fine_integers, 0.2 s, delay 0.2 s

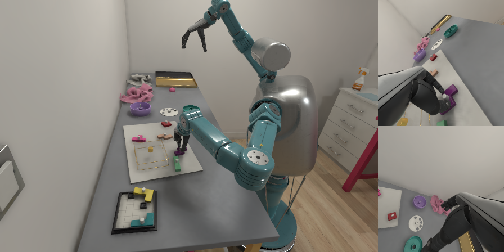R 543 16 407, 0 0 -100, 100 0 0, 96, tips 15 -12 123, 21 106 124, 4 106 125. L 439 336 37, 0 0 -100, -77 64 0, 11, tips 15 -28 124, 15 -65 125, 7 -43 74. Camera 127 1035 584, 32 -81 -50, -91 -41 7
54276,1584,40721,22218,22210,-10,9600,1504,-1191,12311,2121,10563,12425,405,10616,12531,43865,33641,3673,13310,-28410,-9,1077,1521,-2839,12401,1499,-6529,12537,663,-4304,7379

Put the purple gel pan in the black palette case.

54273,1584,40721,22217,22211,-10,9600,1501,-1189,12311,2123,10560,12426,403,10614,12531,43872,33655,3704,13318,-28410,0,365,1521,-3239,12401,1593,-5833,12547,655,-4285,7361
